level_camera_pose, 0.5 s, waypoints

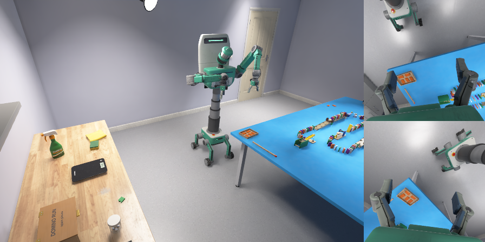R 434 751 2003, 0 100 0, 37 0 93, 116. L 819 751 2169, 0 100 0, 92 0 40, 115. Base. Camera 1103, 0 46 89, 100 0 0
R609688751500600500537500593116 L705688792500600500592500540115 B500500500

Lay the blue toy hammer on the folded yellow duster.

R608688751501600501538499593116 L705688792501600500592499540115 B458531539
